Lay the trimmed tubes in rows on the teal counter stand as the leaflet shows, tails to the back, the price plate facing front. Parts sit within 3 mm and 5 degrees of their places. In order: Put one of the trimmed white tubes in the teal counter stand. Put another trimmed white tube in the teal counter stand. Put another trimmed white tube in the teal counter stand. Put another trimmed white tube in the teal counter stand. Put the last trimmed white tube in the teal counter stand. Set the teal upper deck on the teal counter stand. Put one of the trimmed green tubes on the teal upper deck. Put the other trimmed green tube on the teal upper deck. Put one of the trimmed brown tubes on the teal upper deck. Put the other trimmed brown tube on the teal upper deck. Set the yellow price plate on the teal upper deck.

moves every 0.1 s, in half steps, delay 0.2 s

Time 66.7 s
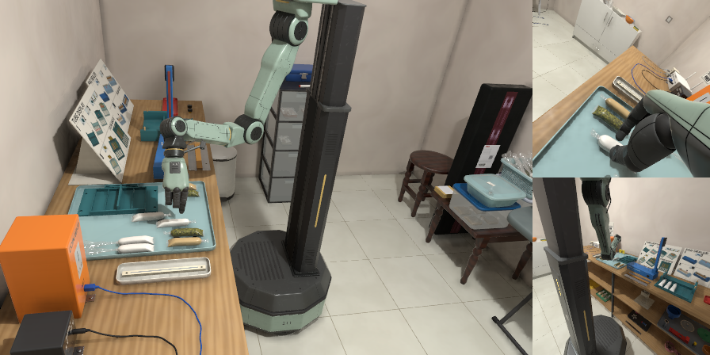C530 R444689522498600501521501402003t520541649i521572650m508553590r487548580e494649609

hold
hold
hold
Rt500497500i500502500
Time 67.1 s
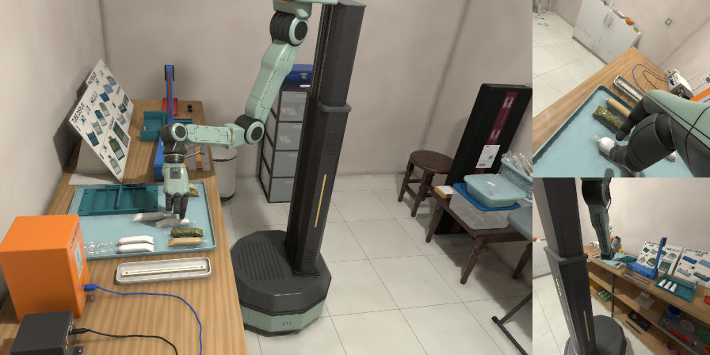C530 R445692522498600500521500402003t520541649i521572650m508553590r487548580e494649609

Rt500494500i499506500
Rt500491500i499509500
hold
hold
hold
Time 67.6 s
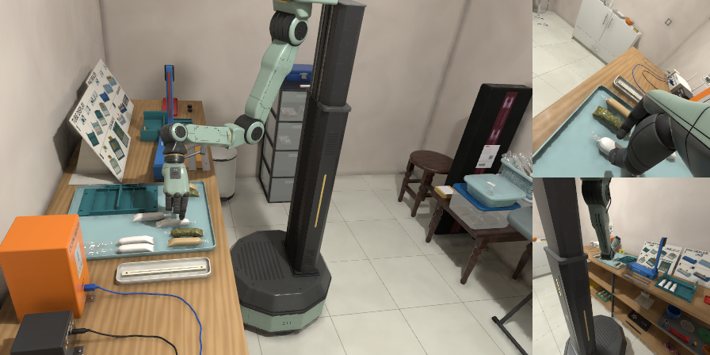C530 R445692522498600499521500402013t519533649i521579650m508553590r487548580e494649609

hold
hold
R499510498
R499530498500502500500
R499538498
